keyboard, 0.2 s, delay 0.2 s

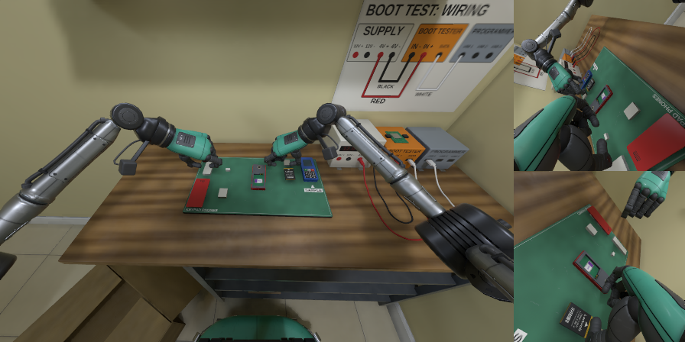R 87 403 414, 4 98 18, -100 4 1, 26, tips 16 19 106, 16 75 107, 6 44 74, -10 40 66, -21 39 59. L -149 356 364, 4 94 34, -100 2 5, 11, tips 18 -29 107, 17 -65 108, 6 -43 74, -10 -40 66, -22 -39 59. Base. Head 0 36. Camera 454, 0 72 70, 100 0 0

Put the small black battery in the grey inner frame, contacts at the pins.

R> d2 f2 x2 index 0 1 0
